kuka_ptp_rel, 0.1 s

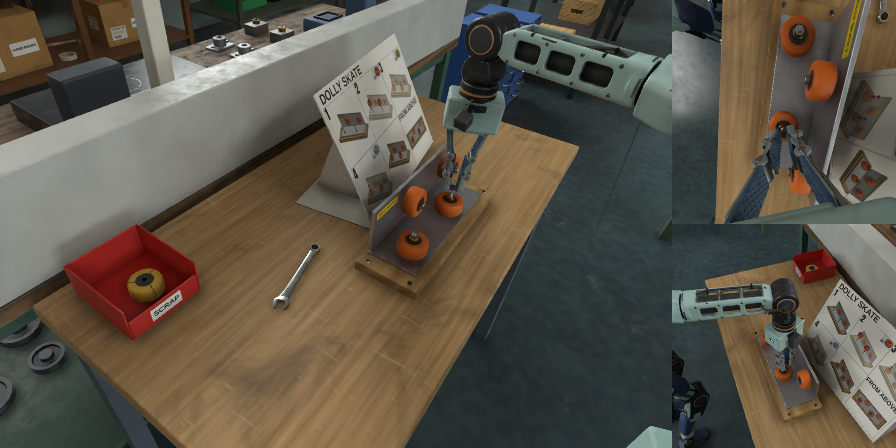R joints -90 -72 -102 59 -68 90 -125, 338 -561 112, 0 0 -100, 100 4 0, 12. Torso joints 380. Camera 408 220 615, 16 -74 -65, -97 -25 5

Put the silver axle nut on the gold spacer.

PTP_REL {A1 -0.09, A2 -0.04, A3 -0.03, A4 -0.14, A5 -0.02, A6 0.01, A7 -0.05}
GRIP(8.0)
